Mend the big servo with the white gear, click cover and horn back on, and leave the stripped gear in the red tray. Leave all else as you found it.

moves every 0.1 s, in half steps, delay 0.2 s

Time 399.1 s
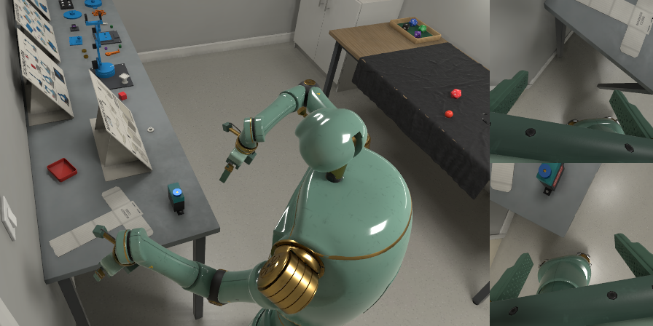C545 R512756498472595514541499591110e567705547 L438762398466589531562496579110e512761389

B490445570
B490445569
B490445569
B490445569
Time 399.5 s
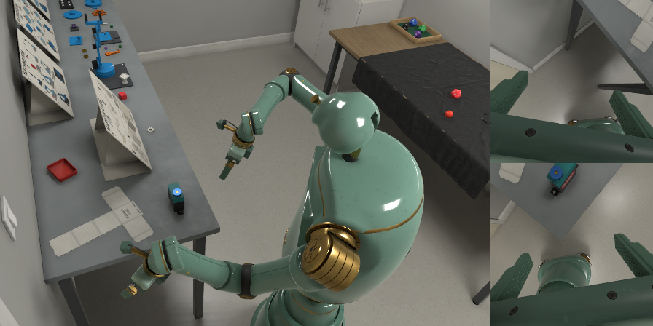C545 R508756502469595508522499598110e552705562 L456762389460589523544496590110e531761396

B490445569
B491446568
B491447567
B490448566
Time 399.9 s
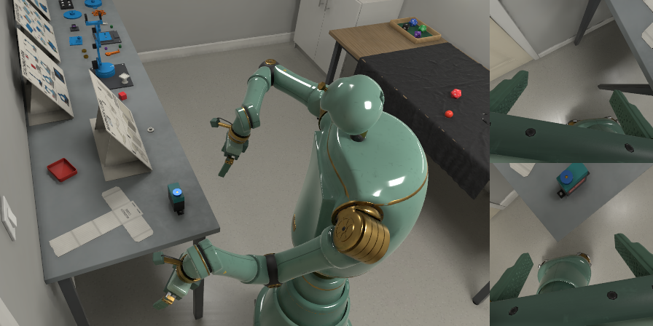C545 R503756506468595501501499600110e534705573 L476762385456589515525496597110e547761406

B490450564
B491450563
B491452560
B491453559
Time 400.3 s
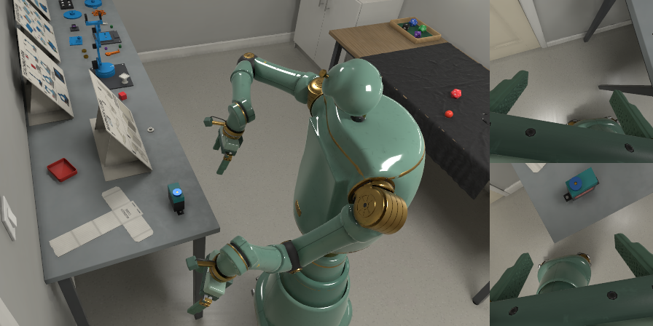C545 R498756508469595495482499598110e515705580 L495762384454589506505496600110e560761419

B491455558
B492456556
B492459552
B492460550
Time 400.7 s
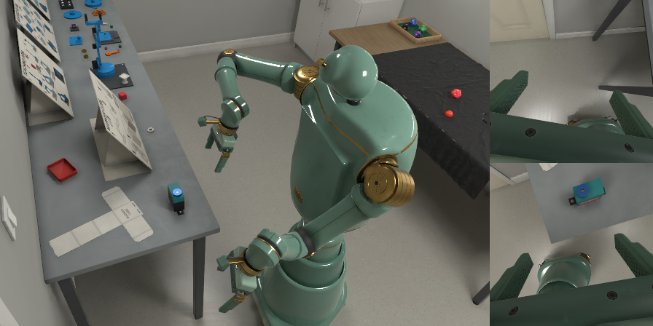C545 R493756509470595490465499594110e498705583 L511762386454589497488496599110e570761432

B492463547
B493464545
B493466542
B494470538
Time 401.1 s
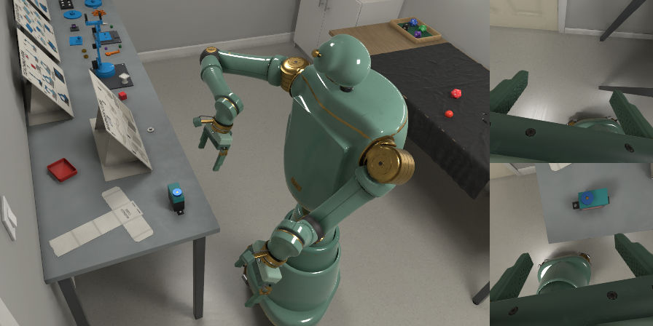C545 R489756510472595485451499587110e483705583 L525762391455589491473496596110e576761444

B494472536
B494474533
B495477529
B496479526
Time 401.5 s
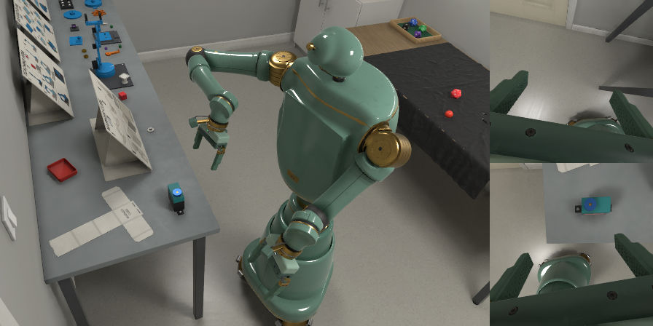C545 R485756510474595482442499581110e472705582 L535762395456589486462496593110e579761454

B496483522
B496485520
B497488516
B498491512
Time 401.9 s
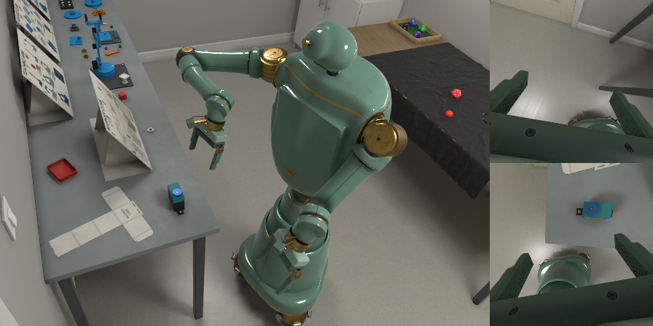C545 R483756509475595480436499577110e465705581 L541762399457589482456496590110e581761461

B499493508
B499496504
B499498503
B498497505
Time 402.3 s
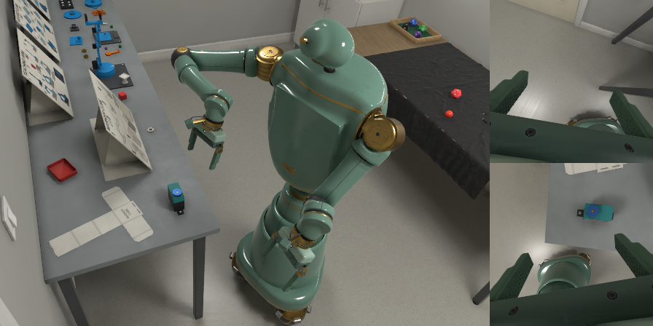C545 R482756509476595480433499574110e462705580 L544762401458589481453496588110e581761463

B495494511
B493490518
B490486524
B487482530
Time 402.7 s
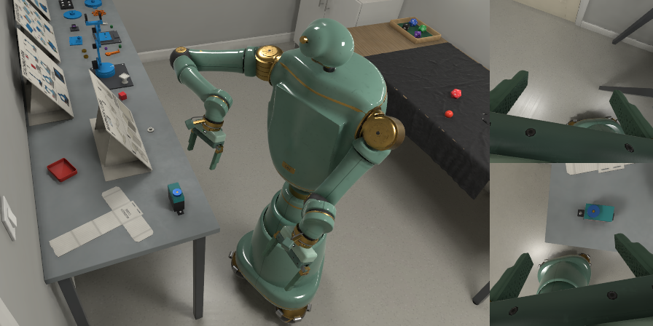C545 R483756509476595479431499572110e460705579 L548762403458589480450496586110e583761466

B485479536
B483476542
B482473547
B480469553
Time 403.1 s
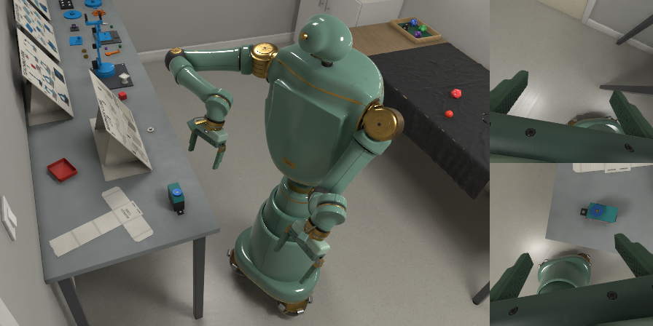C545 R484756508478595477425499566110e455705576 L558762409460589476442496582110e589761476

B478466557
B476464560
B475462563
B474461567
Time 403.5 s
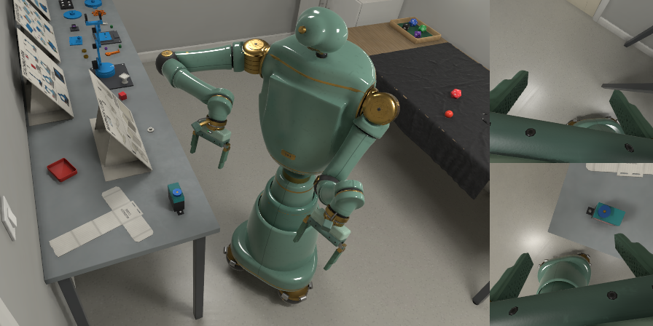C545 R487756508482595474415499553110e447705569 L576762421465589470430496571110e596761494

B473459569
B473458570
B472457572
B471456574
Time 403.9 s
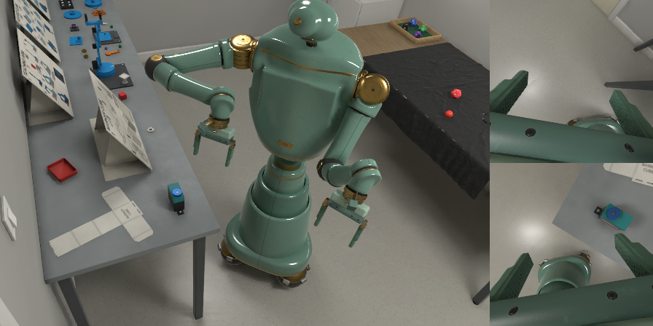C545 R491756508488595471406499535110e439705560 L596762441471589463417496556110e600761516

B472456574
B473457572
B472457571
B473458570
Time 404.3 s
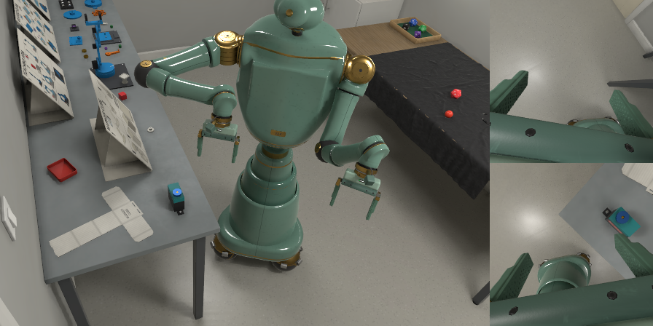C545 R494755509495595469401499514110e432705548 L611762466480588458407496537110e600761541

B474460568
B475462564
B476464561
B478466557
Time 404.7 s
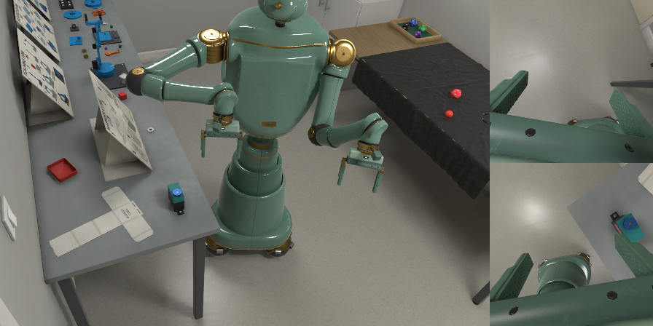C545 R498756510501595468400499493110e429705537 L621762493489589455401496517110e594761563

B479469552
B481473546
B483476541
B485478537
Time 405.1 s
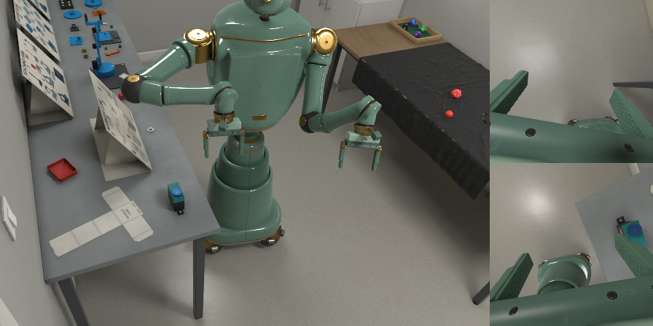C545 R500756512506595469403499477110e428705527 L624762515497589454400496500110e587761579

B488482531
B490486524
B493490518
B495493512
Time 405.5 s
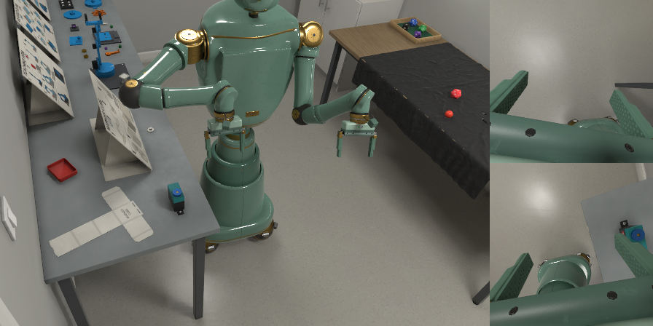C545 R501756513510595470406499467110e428705521 L625762529502589454401496490110e581761588

hold
hold
hold
hold
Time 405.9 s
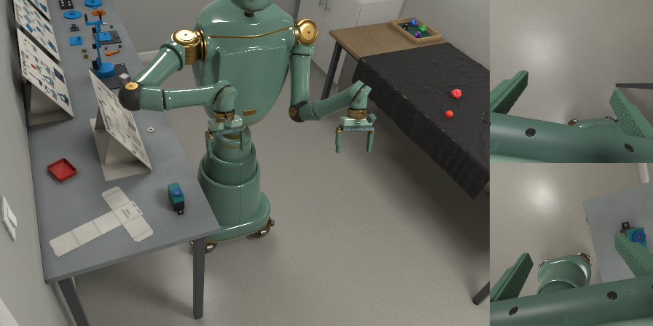C545 R501756514511595470407499464110e428705520 L624762533503589454401496487110e580761590

hold
hold
R482506498
R459514494500500500460
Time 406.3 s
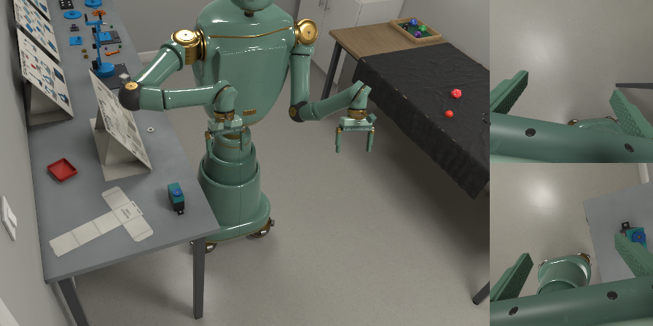C545 R502756514510595470407499464110e428705520 L624762533503589454401496487110e580761590

R434526489500500500460
R417534483500500500466
R412540483
R410546481
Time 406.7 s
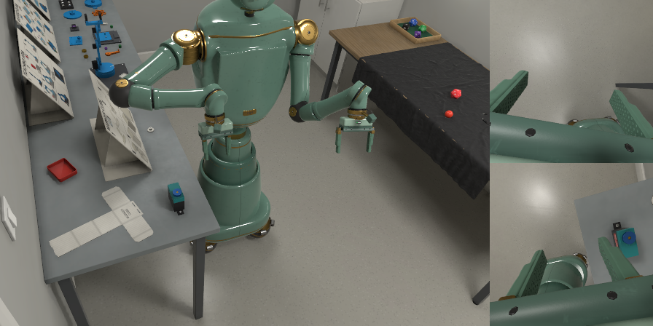C545 R489761511510595470407499464056e415707529 L624762533503589454401496487110e580761590

R415554483506500503500
R416562484512498505500
R426568486519498507500
R435574491525498510500
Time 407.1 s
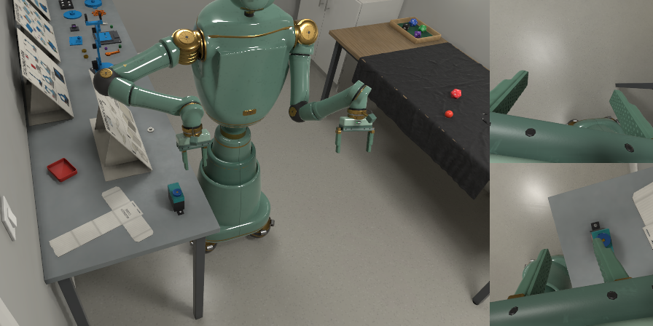C545 R471773507509596475407499464056e402706542 L625762533503589454401496487110e580761590

R449574497525496510500
R462574502522496510500
R476564503515498508500
R487552501511500506500
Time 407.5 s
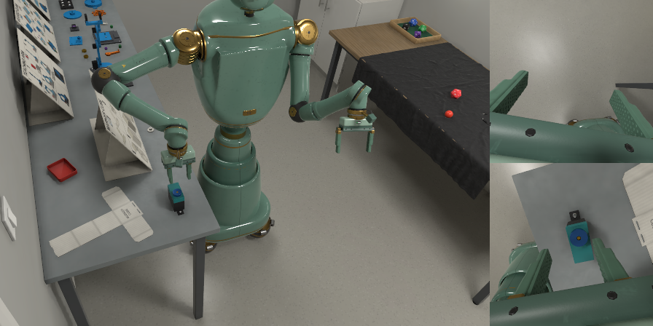C545 R459788506503600492408500461056e402709542 L625762533503589454401496487110e580761590

R493538501508500503500
R497526503
R499512501
R499504501500500500500
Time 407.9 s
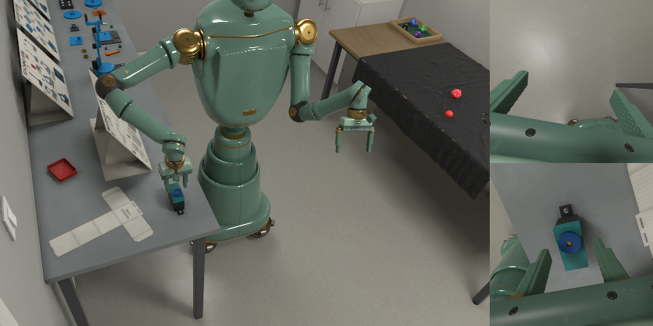C545 R457797506500600499408500461056e404713540 L625762533503589454401496487110e580761590

hold
hold
R504510502
R507522505
R504526504
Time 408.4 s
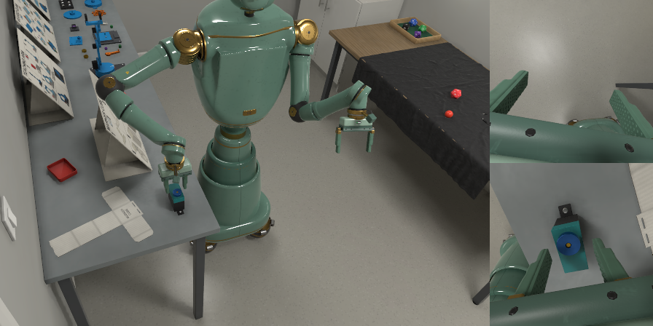C545 R457798506500600499408500461056e405713540 L625762533503589454401496487110e580761590

R501522501
R501512501
hold
hold
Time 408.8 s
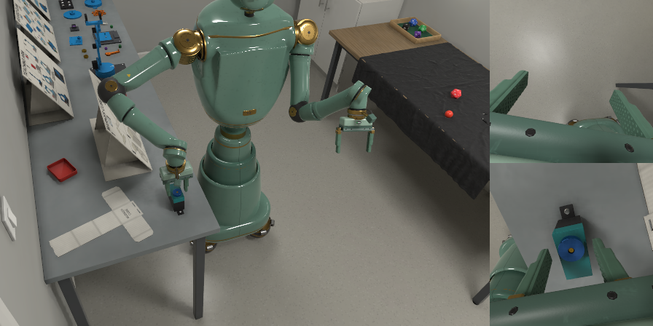C545 R458803506500600499408500461056e406716539 L625762533503589454401496487110e580761590

R499498501500500500460
R499500501500500500460
R500500500500500500460
R500500500500500500490
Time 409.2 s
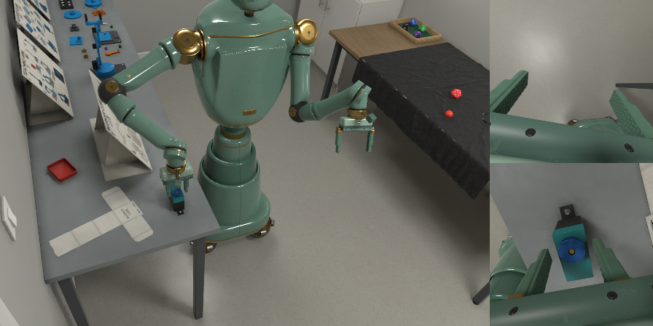C545 R458803507500600499408500461036e406716539 L625762533503589454401496487110e580761590

R500498500500500500490
R500496500500500500490
R500490500
R500478500
R499466496
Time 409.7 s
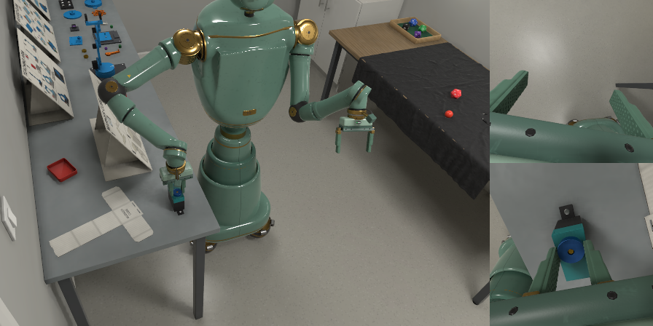C545 R458803506500600499408500461033e406715539 L625762533503589454401496487110e580761590

R497474473
R497488449
R499522433e533512471
R501550429
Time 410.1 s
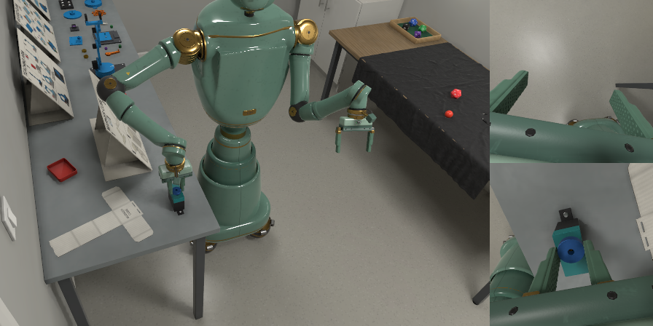C545 R457798501500600499408500461033e407714538 L624762533503589454401496487110e580761590

R502570442
R502578463
R501570483
R499558493
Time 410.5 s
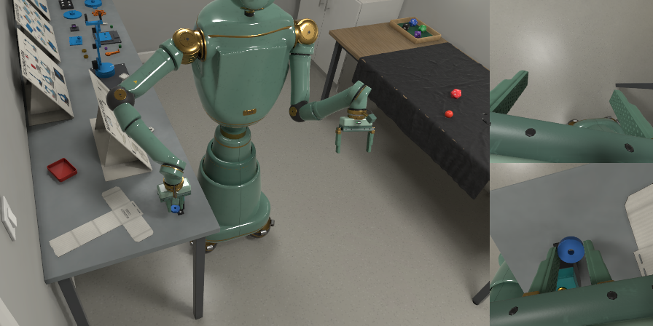C545 R458811489500600500408500461033e416721532 L625762533503589454401496487110e580761591

R499542501
R498528504
R500514503
hold
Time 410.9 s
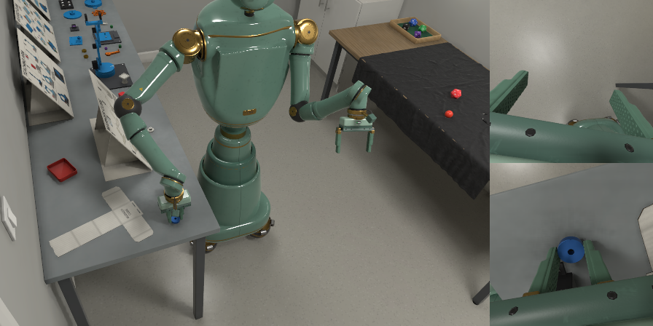C545 R458821488500600499408500461033e420726531 L625762533503589454401496487110e580761591

hold
hold
R499500501500500500515
R499500501500500500514
hold
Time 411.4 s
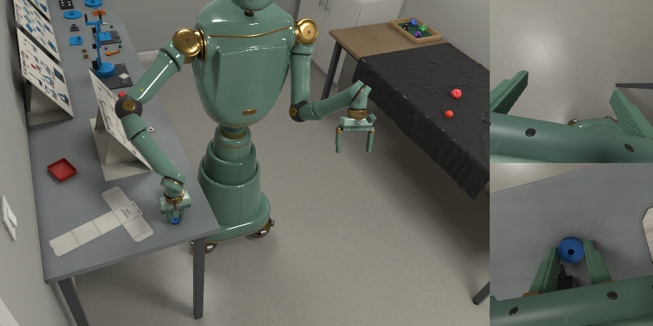C545 R458822488500600499408500461034e420727531 L625762533503589454401496487110e580761591

R500498500
R500488500
R501470501
R501446507500500500517
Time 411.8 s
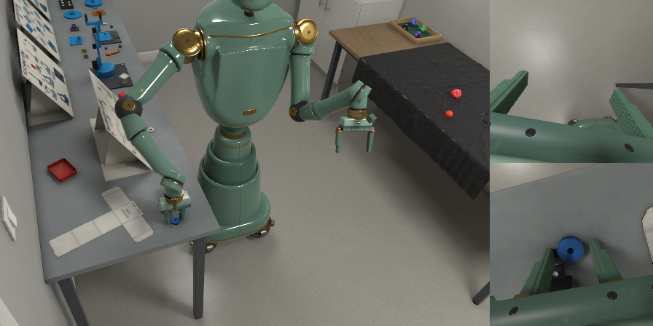C545 R458822488500600499408500461047e420726531 L625762533503589454401496487110e580761591

R500424518
R501420537
R499428555
R496446568
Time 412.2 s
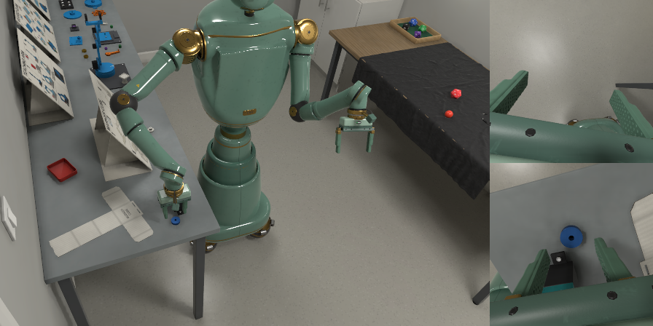C545 R458809491500600499408499461064e413719534 L625762533503589454401496487110e580761591

R493464573
R495484566
R499506555
R501524537
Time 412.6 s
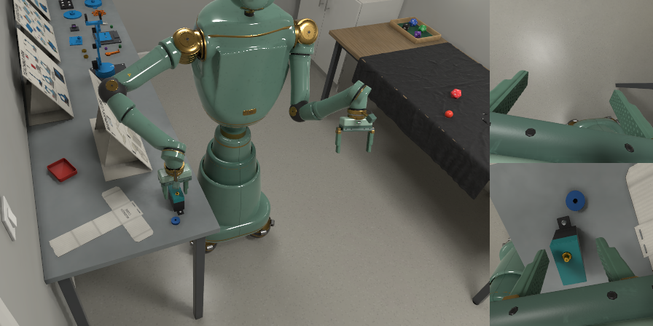C545 R457799505500600498408499461064e405713540 L625762533503589454401496487110e580761591

R501534516
R498534504
R499526501
R496516501
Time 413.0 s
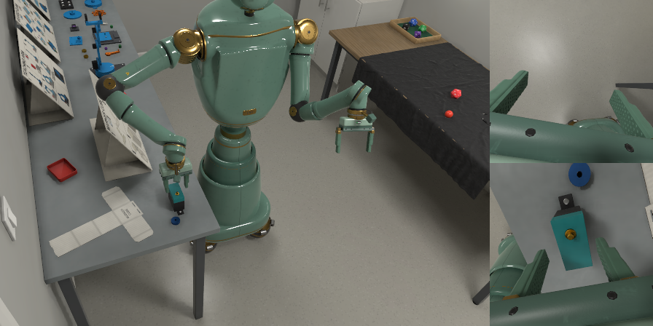C545 R457804511500600499408500461064e405715540 L625762533503589454401496487110e580761591

hold
hold
hold
R501498501500500500460
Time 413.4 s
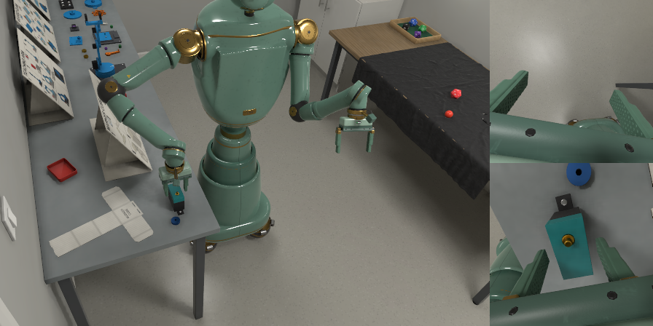C545 R456807511500600499408500461064e405716540 L624762533503589454401496487110e580761591

R501498501500500500460
R500500500500500500460
R503500500500500500490
R503500500500500500490
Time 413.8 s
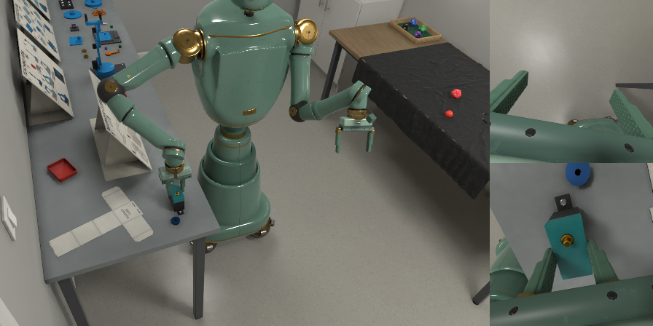C545 R456807511499600499408499461041e405716540 L624762533503589454401496487110e580761591

R503500500500500500490
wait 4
R503488500
R503476500
R501460501
R500452500
R509450495
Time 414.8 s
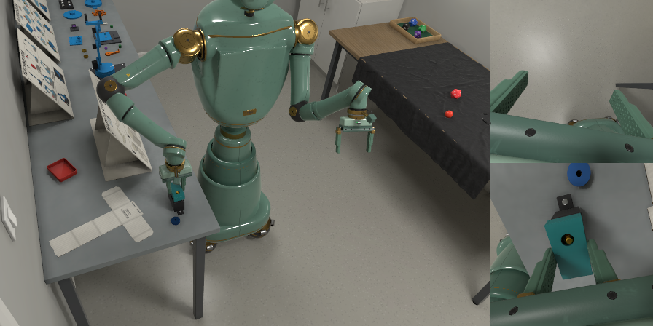C545 R456802511499600499408499461041e404714541 L625762533503589454401496487110e580761591

R522460486
R547484468500500500500
R566510454e555524448
R572538451
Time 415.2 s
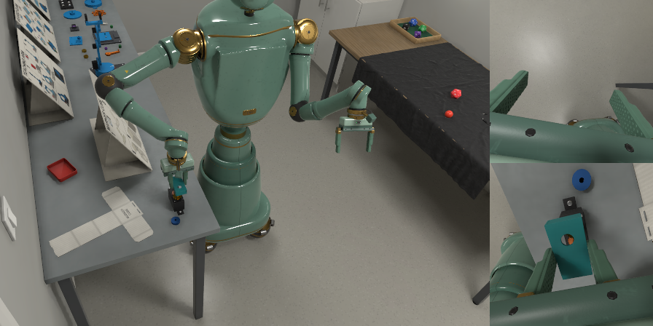C545 R463795506500600499408499461041e406713538 L624762533503589454401496487110e580761591

R566558457
R547568471
R526570484
R513564494
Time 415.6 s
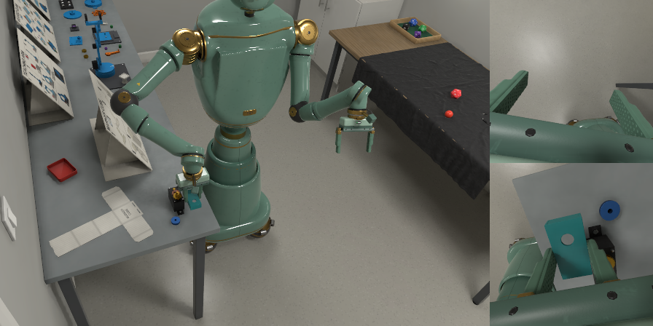C545 R475806498499600500408499461041e421722529 L625762533503589454401496487110e580761590

R506554497
R501540499
R500526500
R500512500
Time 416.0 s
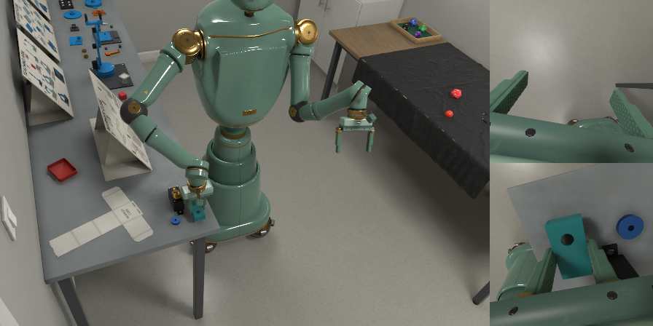C545 R477818497500600499408499461041e426728528 L625762533503589454401496487110e580761590

hold
hold
hold
R499498501500500500514
hold
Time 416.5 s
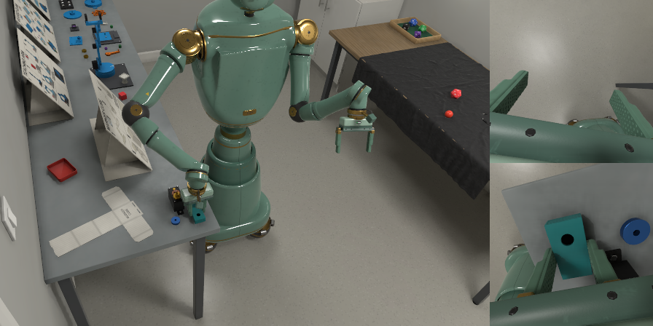C545 R477819497500600499408499461041e426729528 L625762533503589454401496487110e580761590

hold
hold
R501490501
R503472500
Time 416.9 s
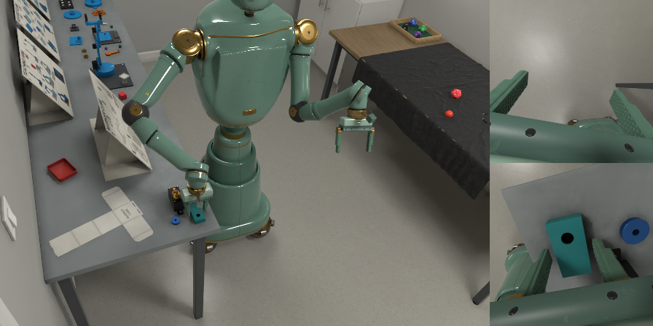C545 R477819497500600499408499461055e426729528 L625762533503589454401496487110e580761590

R497456503500500500497
R488448508
R472444517
R456438526
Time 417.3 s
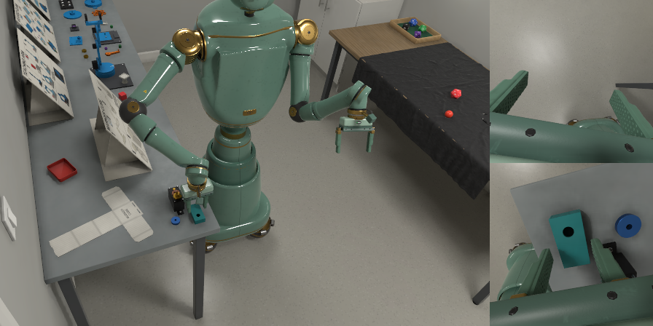C545 R476811498500600498408499461052e423725529 L625762533503589454401496487110e580761590

R446440530
R443448527
R446460524
R455474522
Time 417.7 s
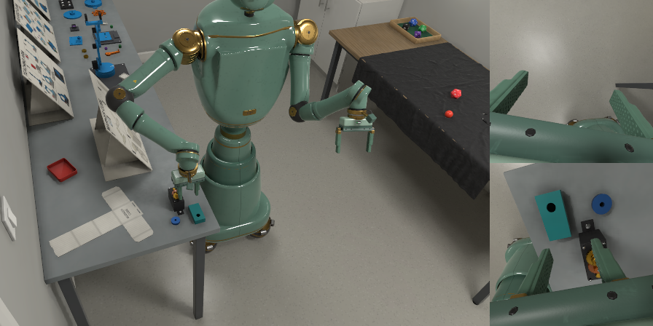C545 R466799503500600498408499461052e411716535 L625762533503589454401496487110e580761590

R464488517
R477504510
R488508505
hold
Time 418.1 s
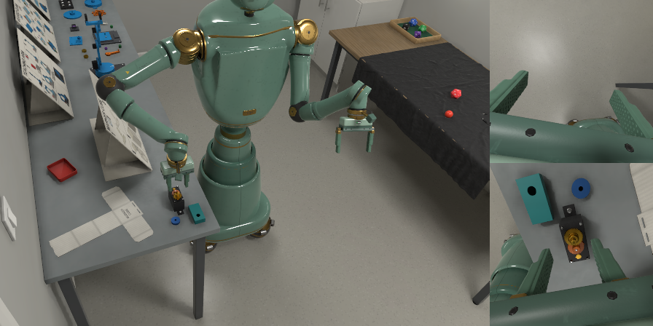C545 R458796506500600499408499461052e405712540 L624762533503589454401496487110e580761590

R500500500
hold
hold
R503518500
R503536500
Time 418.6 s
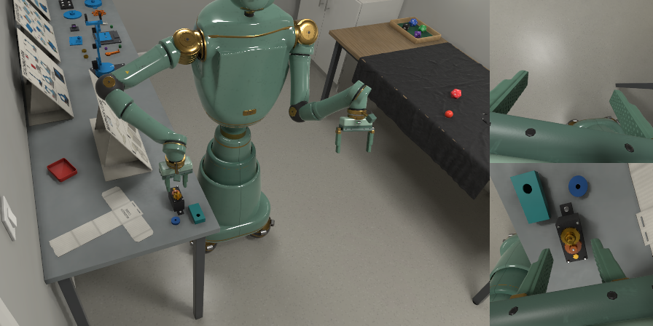C545 R457796506500600499408499461052e405712540 L625762533503589454401496487110e580761590

R501542501
R501538501
R500528500
R500520500
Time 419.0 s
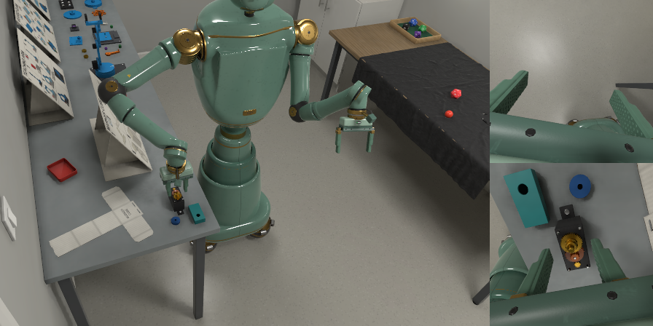C545 R458805506500600499408499461052e407716539 L625762533503589454401496487110e580761590

R500510500
hold
hold
R500500500500500500460
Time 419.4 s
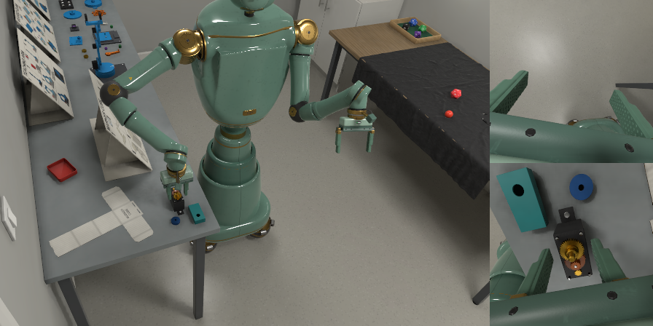C545 R458807506500600499408499461052e408718538 L625762533503589454401496487110e580761590

R500500500500500500460
R500498500500500500462
hold
hold
